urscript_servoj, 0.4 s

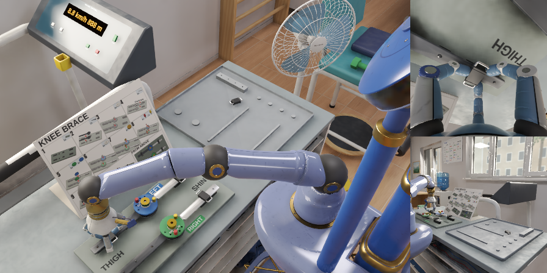R joints -43 70 19 34 -19 78 -35, 490 489 34, 0 0 -100, 1 100 0, 30, tips 0 -24 131, 20 11 132, -20 11 132. Torso joints 540. Base. Camera -133 784 1138, 44 -53 -72, -76 -65 1
servoj([-0.7566, 1.2267, 0.3371, 0.5903, -0.3277, 1.3562, -0.6180])
rq_move(201)
set_thumb([0.000, -0.024, 0.131])
set_index([0.020, 0.011, 0.132])
set_middle([-0.020, 0.011, 0.132])
set_torso([0.540])
set_base([0.000, 0.000, 0.0000])

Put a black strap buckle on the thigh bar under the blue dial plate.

servoj([-0.7581, 1.2304, 0.3372, 0.5794, -0.3273, 1.3627, -0.6200])
rq_move(196)
set_thumb([0.000, -0.025, 0.131])
set_index([0.021, 0.012, 0.132])
set_middle([-0.021, 0.012, 0.132])
